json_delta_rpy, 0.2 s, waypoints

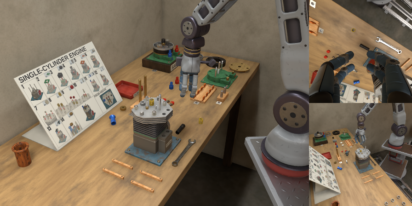R 572 -301 173, 6 0 -100, 5 100 0, 30, tips 18 -23 147, 18 23 147, -18 23 146, -18 -24 147. Base. Camera 755 753 761, -5 -85 -52, -100 6 0

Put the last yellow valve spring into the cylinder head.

{"arm": {"position": {"x": -38.0, "y": -23.0, "z": -45.0}, "rotation": {"roll": 0.2, "pitch": 2.5, "yaw": 0.0}, "thumb": {"thumb_x": 0.0, "thumb_y": -0.1, "thumb_z": 0.0}, "index": {"index_x": 0.0, "index_y": 0.1, "index_z": -0.1}, "middle": {"middle_x": 0.0, "middle_y": 0.1, "middle_z": -0.1}, "ring": {"ring_x": 0.0, "ring_y": -0.1, "ring_z": -0.1}}}
